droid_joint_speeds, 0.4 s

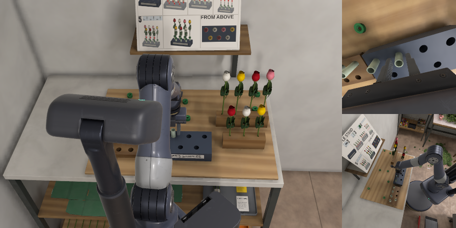R joints 48 41 95 0 44 -3, 345 -323 891, 0 0 -100, -71 -71 0, 34. Torso joints 529. Base. Camera -423 293 2014, 54 -43 -72, -66 -75 -5

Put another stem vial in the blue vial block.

[0.00, -0.14, -0.03, 0.00, 0.17, 0.00, 0.69, 0.000, 0.000, 0.000, 0.000]
